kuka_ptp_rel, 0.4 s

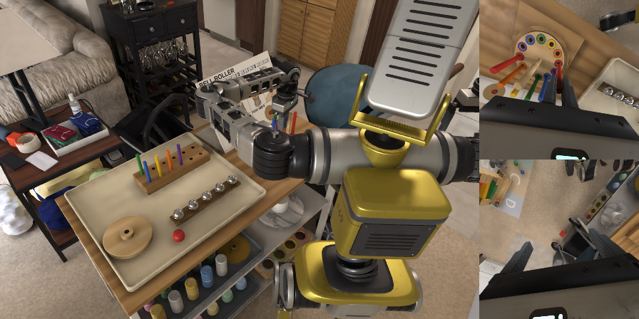R joints 51 85 -25 126 -76 113 -138, 298 -358 294, 0 0 -100, 0 100 0, 110. L joints 85 37 -85 96 -94 92 -64, 466 153 172, 0 0 -100, -84 54 0, 11. Torso joints 388. Base. Camera -483 281 858, 74 2 -67, 3 -100 0

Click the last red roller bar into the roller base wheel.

L: PTP_REL {A1 -0.43, A2 -0.14, A3 -0.21, A4 -0.23, A5 -0.41, A6 -0.45, A7 -0.09}
L: GRIP(0.0)
